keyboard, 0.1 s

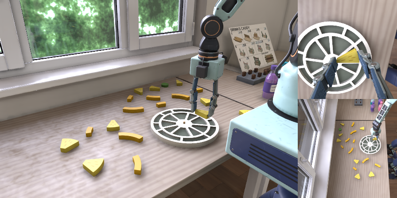R 191 374 732, 0 100 0, 81 0 -58, 53. Base. Camera 466, 0 42 91, 100 0 0

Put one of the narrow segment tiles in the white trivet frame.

> a5 s6 e4 x6
